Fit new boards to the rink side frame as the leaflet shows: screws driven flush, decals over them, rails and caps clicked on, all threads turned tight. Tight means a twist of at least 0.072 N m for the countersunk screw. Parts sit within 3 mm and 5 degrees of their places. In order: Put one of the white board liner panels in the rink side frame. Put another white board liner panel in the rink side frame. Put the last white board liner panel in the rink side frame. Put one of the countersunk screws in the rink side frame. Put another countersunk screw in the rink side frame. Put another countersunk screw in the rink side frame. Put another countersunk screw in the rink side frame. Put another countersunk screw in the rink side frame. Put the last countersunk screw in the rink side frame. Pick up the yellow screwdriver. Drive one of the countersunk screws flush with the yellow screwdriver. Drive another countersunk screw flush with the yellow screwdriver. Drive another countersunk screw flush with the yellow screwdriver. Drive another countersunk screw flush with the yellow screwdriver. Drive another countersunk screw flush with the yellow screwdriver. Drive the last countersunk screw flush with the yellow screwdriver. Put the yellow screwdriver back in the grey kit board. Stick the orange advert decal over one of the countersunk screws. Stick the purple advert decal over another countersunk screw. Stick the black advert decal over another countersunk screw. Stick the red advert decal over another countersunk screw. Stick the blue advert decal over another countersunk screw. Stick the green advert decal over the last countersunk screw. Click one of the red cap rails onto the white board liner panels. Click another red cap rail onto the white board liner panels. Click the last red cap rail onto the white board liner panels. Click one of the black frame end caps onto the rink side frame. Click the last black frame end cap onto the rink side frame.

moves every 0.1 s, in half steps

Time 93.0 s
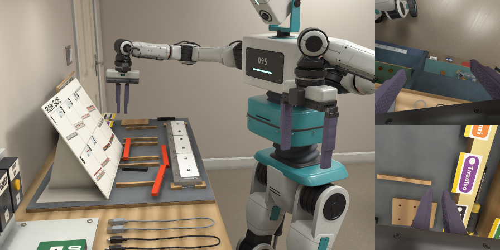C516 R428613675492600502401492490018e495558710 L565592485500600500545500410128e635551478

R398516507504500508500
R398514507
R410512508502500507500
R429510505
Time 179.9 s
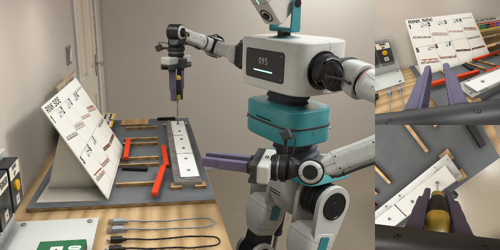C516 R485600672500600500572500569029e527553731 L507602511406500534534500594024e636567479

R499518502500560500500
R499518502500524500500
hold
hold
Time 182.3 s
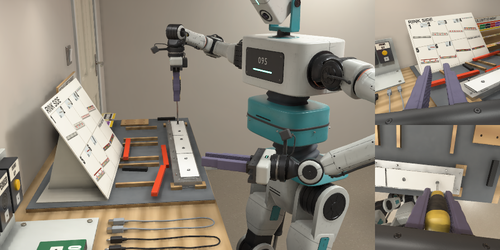C516 R485599671500600500485500599029e526553731 L507602511406500534534500594024e636567479

R501504498500394500500
R500504500500396500500
R503504500500396500500e497504500
R503504500502396501500
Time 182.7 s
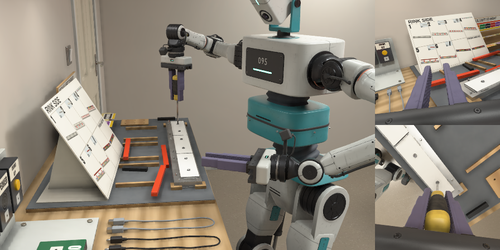C516 R485599671500600499426500567029e526553731 L507602511406500534534500594024e636567479

R502504501502396501500
R502506501500402500500
R500510503500438500500
R499514502501484498500
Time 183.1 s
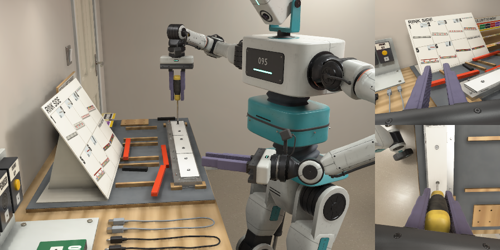C516 R486599671500600499400500507029e526553731 L507602511406500534534500594024e636567479

R497516500501538498500
R497518500503580500500e500506500 Le500498500
R498518503500598500500
R498518503500594500500
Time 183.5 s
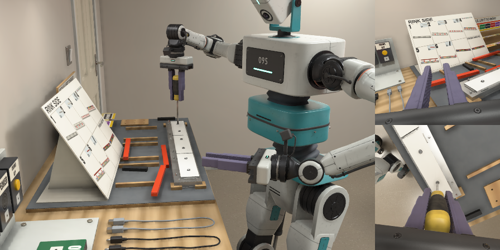C516 R485599671500600500420500559029e526553731 L507602511406500534534500594024e636566479

R499518502500560500500
R499518502500524500500
hold
hold
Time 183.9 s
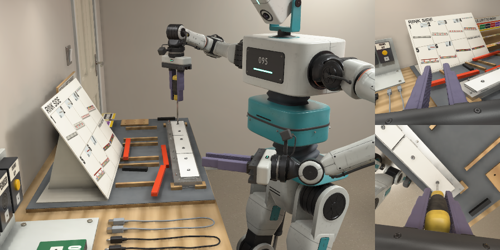C516 R485599671500600500431500573029e526553731 L507602511406500534534500594024e636566479

R499518502500542500500
R498518503500584500500
R498518503500600500500
R498518503500594500500
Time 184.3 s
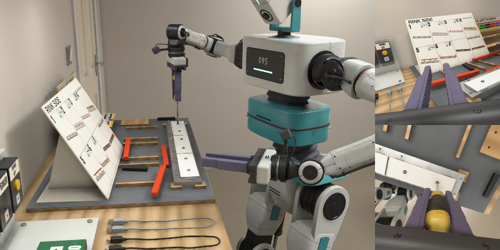C516 R485600671500600500482500598029e526553731 L507602511406500534534500594024e636566479

R499518502500560500500
R499518502500524500500
hold
hold
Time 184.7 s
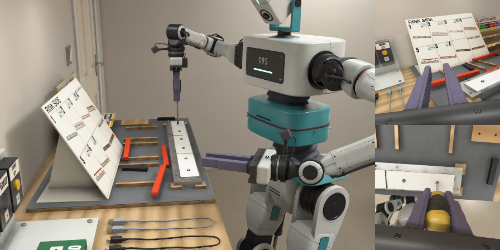C516 R485600671500600500499500600029e526553731 L507602511406500534534500594024e636566479

R499518502500542500500e500506503
R499518502500584500500e503506502
R499518504500600500500e506502502
R500518503500594500500e508500503
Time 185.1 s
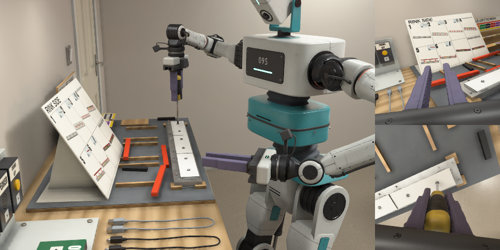C516 R485600672500600500546500589029e526553731 L507602511406500534534500594024e636566479

R499518502500562500500
hold
hold
hold
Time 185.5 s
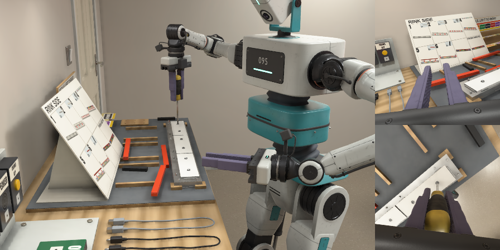C516 R485600672500600500568500574029e526553731 L507602511406500534534500594024e636566479

R499518502500542500500
R500518503500584500500
R500518503500600500500
R500518503500596500500
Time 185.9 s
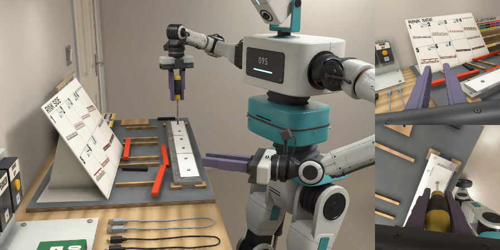C516 R485600672500600500597500525029e527553731 L507602511406500534534500594024e636566479

R499518502500562500500
hold
hold
hold
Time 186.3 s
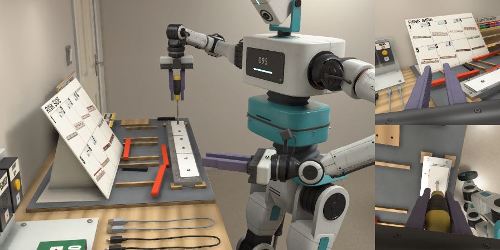C516 R485600672500600500600500508029e527552731 L507602511406500534534500594024e636566479

R499510502500490500500
R499504502500474500500
R497504500500442500500
R498504499500414500500e497504500
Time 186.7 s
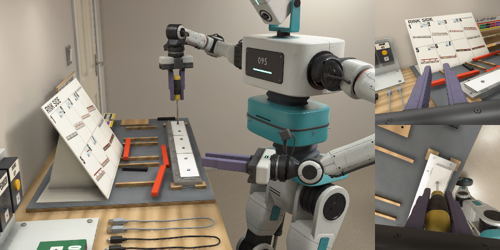C516 R485600672501600500592500539029e527552731 L507602511406500534534500594024e636566479

R498504499502400501500
R498504499500396500500
R498504499500394500500
R498504499500396500500
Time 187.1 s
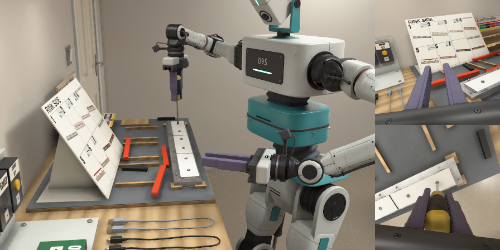C516 R485600672500600500538500592029e526553731 L507602511406500534534500594024e636566479

R501504498500396500500e497504500
R501504498500396500500
R501504498500394500500
R500504500500394500500
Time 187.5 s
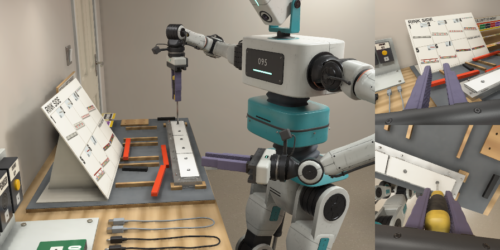C516 R485599671500600500471500596029e526553731 L507602511406500534534500594024e636566479

R500504500500396500500
R502504501500396500500
R503504500502396501500e498506499 Le502500501
R503504500502396501500
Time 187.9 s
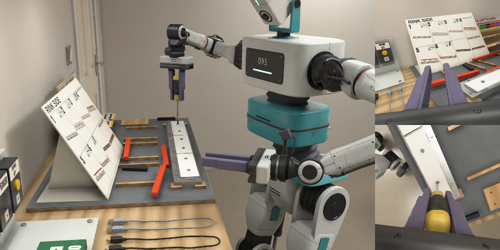C516 R485599671500600500408500538029e526553731 L507602511406500534534500594024e636566479

R502504501503396500500
R500506503501402498500
R500510503500438500500
R500514503500486500500
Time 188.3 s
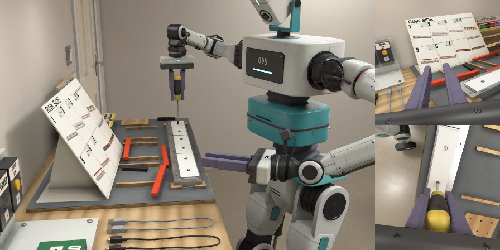C516 R486599671500600499401500483029e526553731 L507602511406500534534500594024e636567479

R499516502502538501500
R497518500501580498500
R496518502501598498500e499502502
R498518503500594500500e500504503
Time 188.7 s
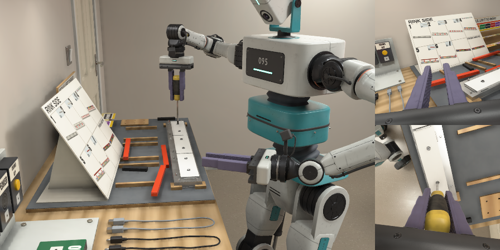C516 R485599671500600500408500538029e526553731 L507602511406500534534500594024e636567479

R499518502500560500500e503502502
R499518502500524500500e504500501
Re504500501
hold
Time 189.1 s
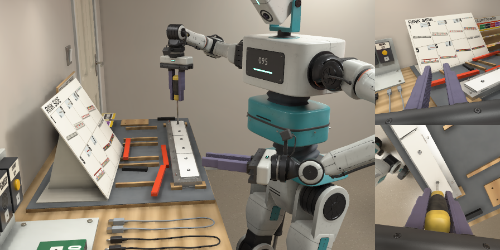C516 R485599671500600500416500554029e526553731 L507602511406500534534500594024e636567479

R499518502500508500500
R499518502500542500500
R498518503500580500500
R498518503500598500500
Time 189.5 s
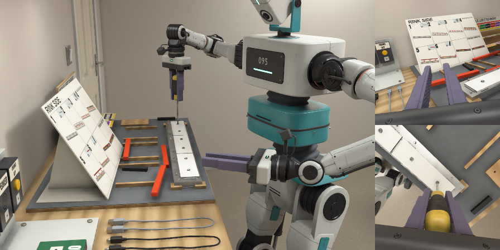C516 R485599671500600500443500582029e526553731 L507602511406500534534500594024e636567479

R498518503500596500500
R498518503500560500500
R499518502500522500500
R499518502500506500500
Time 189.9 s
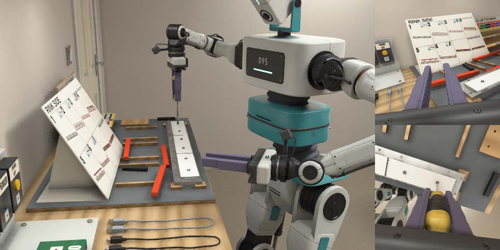C516 R485600671500600500475500597029e526553731 L507602511406500534534500594024e636567479

hold
R499518502500508500500
R499518502500542500500e502504504
R498518503500580500500e504504501
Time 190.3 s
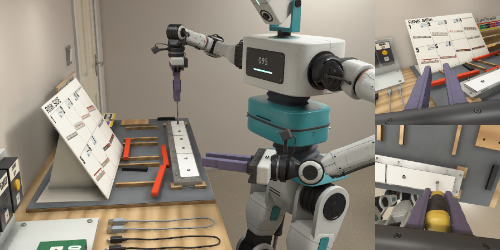C516 R485600671500600500496500600029e526553731 L507602511406500534534500594024e636567479

R499518504500598500500e505502504
R499518504500596500500e508502503
R499518502500562500500
R499518502
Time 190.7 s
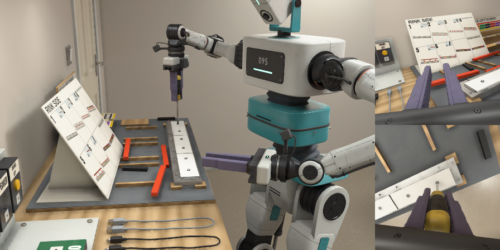C516 R485600672500600500548500588029e526553731 L507602511406500534534500594024e636567479

hold
hold
R499496502500496500500
R499478502500488500500
